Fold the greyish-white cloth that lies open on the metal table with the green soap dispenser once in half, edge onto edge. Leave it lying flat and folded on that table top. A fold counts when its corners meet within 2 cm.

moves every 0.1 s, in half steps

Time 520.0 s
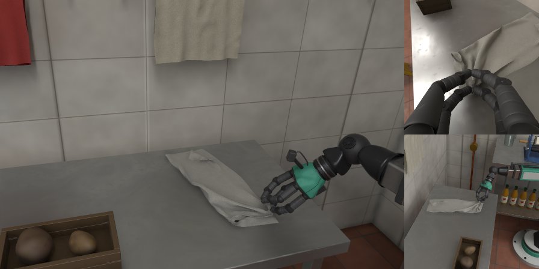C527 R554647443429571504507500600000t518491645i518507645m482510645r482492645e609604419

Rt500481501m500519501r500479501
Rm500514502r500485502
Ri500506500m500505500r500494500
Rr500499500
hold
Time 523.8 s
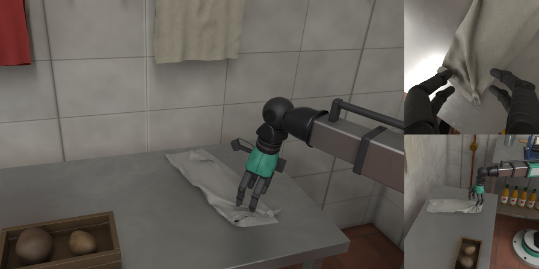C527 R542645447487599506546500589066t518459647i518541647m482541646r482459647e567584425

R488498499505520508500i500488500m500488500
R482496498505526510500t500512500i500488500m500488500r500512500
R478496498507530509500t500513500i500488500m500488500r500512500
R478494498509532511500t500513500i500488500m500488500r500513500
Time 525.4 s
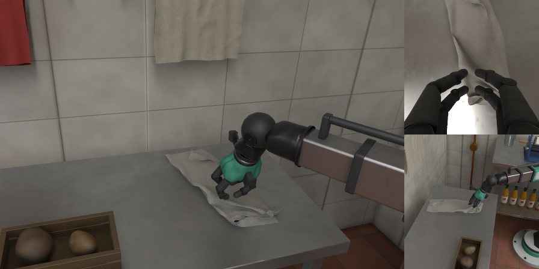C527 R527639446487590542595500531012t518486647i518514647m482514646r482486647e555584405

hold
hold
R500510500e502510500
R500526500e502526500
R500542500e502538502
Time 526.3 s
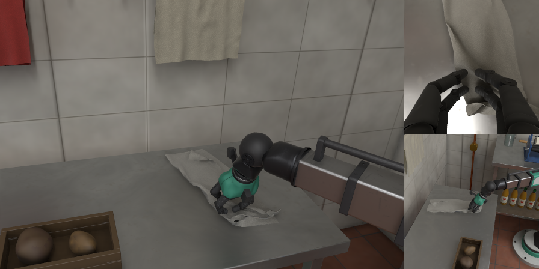C527 R527652446486590542595500531012t518486647i518514647m482514646r482486647e555596405

R500502500
hold
hold
hold
R507500489t500501500i500499500m500499500r500501500
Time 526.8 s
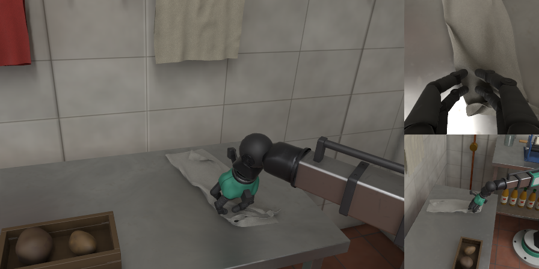C527 R527652446486590542595500531012t518486647i518514647m482514646r482486647e555596405

R514500476
R516498466
R518500464
R517500470
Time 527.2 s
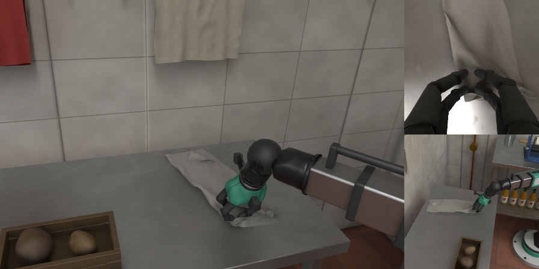C527 R530651440487590542595500531010t518487647i518513647m482513646r482487647e559596399

R512502479
R505502489
hold
hold
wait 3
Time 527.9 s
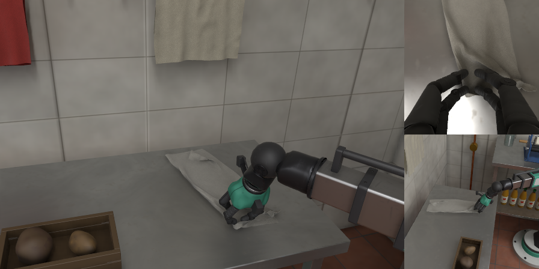C527 R532652437486590542595500531010t518487647i518513647m482513646r482487647e561596397

R500504500
R500506500
R500508500
R500508500
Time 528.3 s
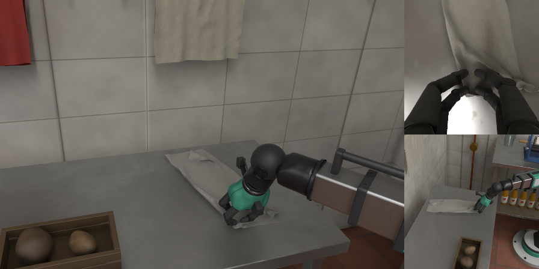C527 R532653437486590542595500531010t518487647i518513647m482512646r482488646e561597397

R500500500
Rm500501501
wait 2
Rr500498502
Rm500501501
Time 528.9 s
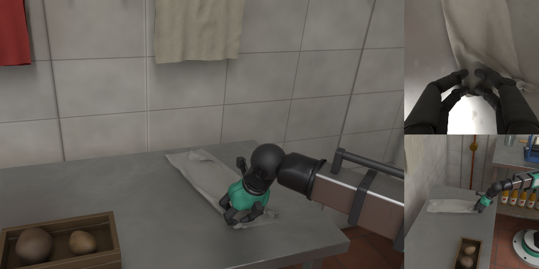C527 R532653437486590541595500531010t518487647i518513647m482512646r482488646e561597397

R499500494r500497502
R500500486
R502500478
R503502472r500496502
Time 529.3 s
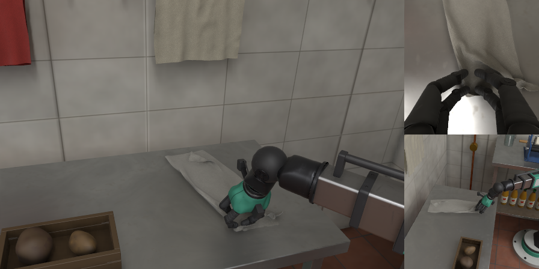C527 R532652433486590542595500531010t518487647i518513647m482513647r482489646e561597394

R501502474m500501500
R502502480r500495502
R501502488
hold
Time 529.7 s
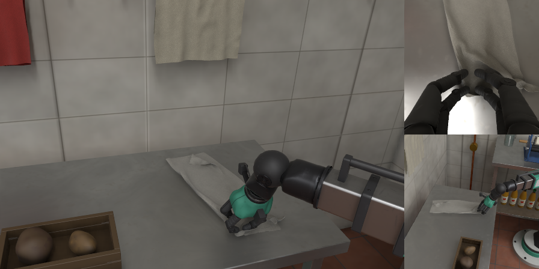C527 R533652430486590542595500531010t518487647i518513647m482513647r482489646e562597390

R500502498r500494502
hold
R500500498
R502498486504500502500r500494502
R507494469508500503500r500493502
R508492467508490503500
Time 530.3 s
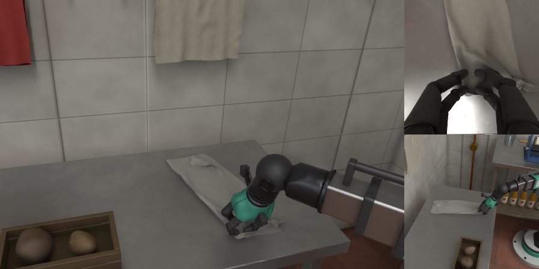C527 R533652427485589544595500531010t518487647i518513647m482513647r482485647e563597386

R507492475506478501500r500497501
R506494485504470502500m500499500r500501500
R503494494504464502500r500504499
R502494500506462503500r500505499
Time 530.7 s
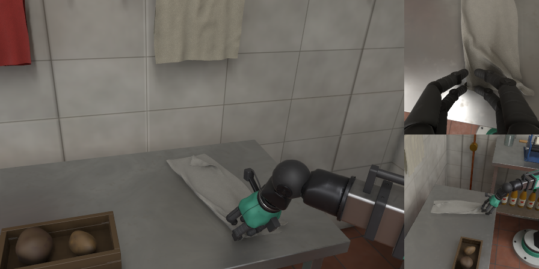C527 R534650423475587543586500551010t518487647i518513647m482513647r482483648e571597383

R504494500504462504500t500499500i500501500m500502500r500502499
R506496499504464504500t500490500i500510500m500510500r500492499
R504494500504464504500t500484500i500516500m500516500r500485499
R504494502504462504500
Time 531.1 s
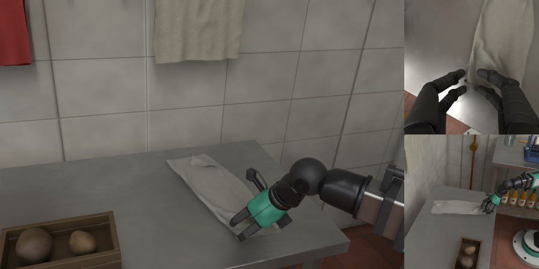C527 R535649423461584537568500573027t518478647i518521647m482521647r482479647e579597385

R504494504502462504500
R507496505502464504500
R507494505503464506500
R509494505503462506500
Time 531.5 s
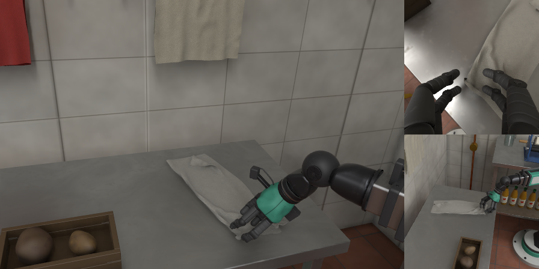C527 R535648423449582526545500589042t518471647i518529647m482529647r482471646e585597391

R511494509503462506500
R515492510503464508500
R520488514503464510500
R528486519503464510500
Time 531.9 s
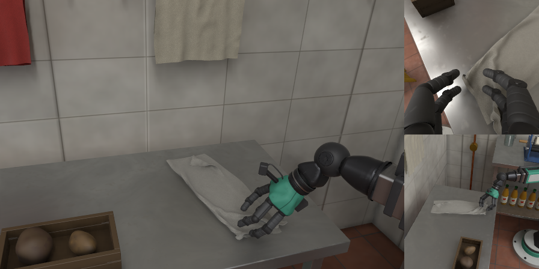C527 R539646425439578511518500598042t518471647i518529647m482529647r482471646e593597399

R539484526501464512500
R554488534501470508500
R565494543500480504500
R561498540500490500500
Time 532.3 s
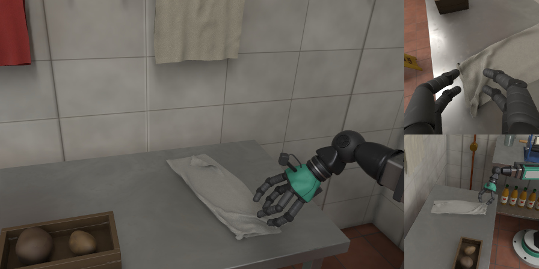C527 R550643432433574498496500600042t518471647i518529647m482529647r482471646e604597413

R548500531500496500500
R528500517
hold
R500502500
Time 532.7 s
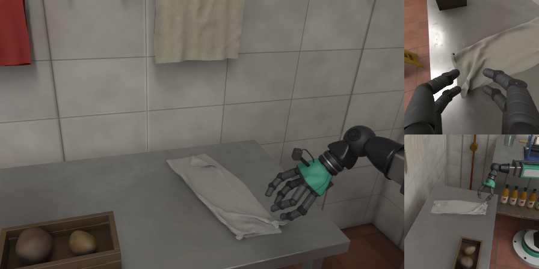C527 R556643437433574496495500600042t518471647i518529647m482529647r482471646e610597417

hold
Rt500502500i500498500m500498500r500501500
R503504490502500496500t500504499i500496499m500496499r500504499
R508510477501500492500t500501500i500499500m500499500r500501500
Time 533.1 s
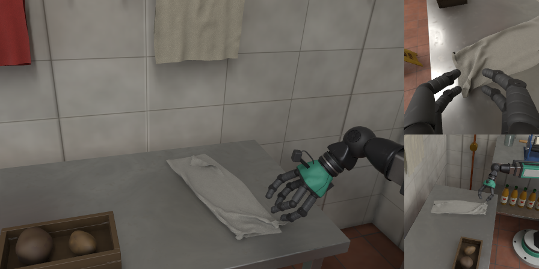C527 R557644435434575497495499600038t518473646i518527646m482527646r482473646e610597416

R506520477500500484500t500504499i500495499m500495499r500504499
R500528486501500476500t500501500i500500501m500500501r500500501
R497528494501500476500r500501500
R498520498500500482500i500501500m500501500
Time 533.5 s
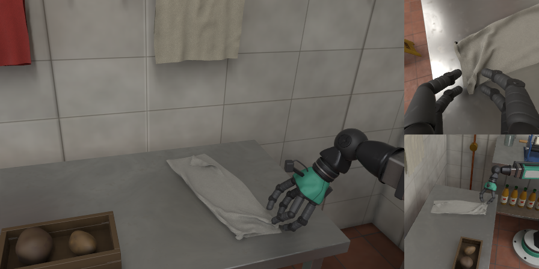C527 R558649432447585498495499600036t518475646i518526647m482526647r482474646e604597413

R498512500501500490500
hold
Rt500499500
Rt500501500i500499500m500499500
Rt500504500i500496500m500496500r500504500
hold
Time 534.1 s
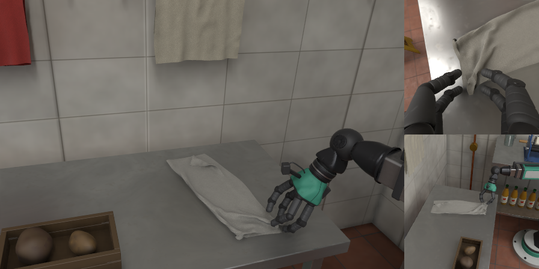C527 R557650432450586498495499600033t518476646i518525646m482525646r482475646e602597413

Rt500504500i500496500m500496500
Rt500504500i500496500m500496500r500504500
Rt500504500i500496500m500496500
Rt500504500i500496500m500496500r500504500
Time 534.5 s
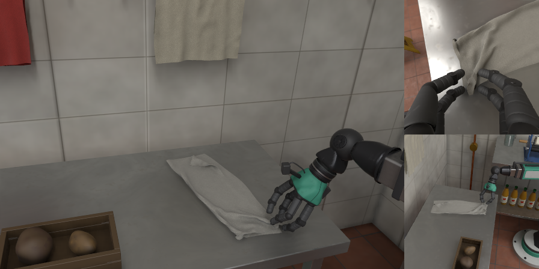C527 R557650432449586498495499600023t518481646i518520646m482520646r482479646e602597413

Rt500504500i500496500m500496500r500504500
Rt500504500i500496500m500496500
Rt500504500i500496500m500496500r500504500
Rt500504500i500496500m500496500
